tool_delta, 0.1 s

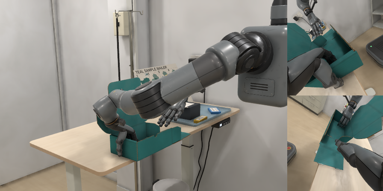R 165 460 1497, 11 99 7, -84 12 -53, 28, tips 58 103 74, 33 142 98, 6 153 101, -22 144 97. L -86 489 1226, -3 100 -3, -62 -4 -79, 58, tips 17 -9 124, 27 -83 124, 6 -84 124, -15 -79 121. Base. Camera 1392, -1 21 98, 100 3 0

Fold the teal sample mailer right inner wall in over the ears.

R522460500499500493499t500500500i500501498m500500500r500500499 L501503521494501499499t500500500i500498501m500501501r500500500
